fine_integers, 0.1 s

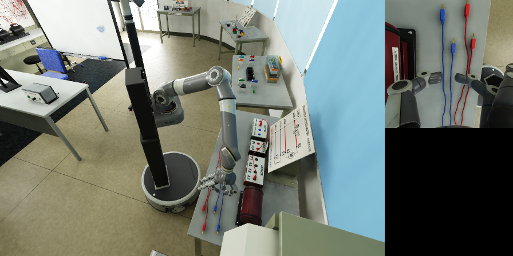R 250 -578 78, -16 -19 -97, -84 54 3, 25, tips 0 -26 158, 30 125 157, 0 23 160, -30 125 157. Base. Camera -4 -1007 1062, 16 70 -70, 97 -25 -3
24989,-57791,7814,13952,-25443,1329,2531,0,-2568,15759,3034,12484,15681,0,2293,16003,-3034,12483,15686,0,0,0

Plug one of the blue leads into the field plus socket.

21680,-60763,5527,13592,-24445,1524,2556,0,-2627,15770,3034,12480,15685,0,2301,15995,-3034,12488,15680,2,-1,3
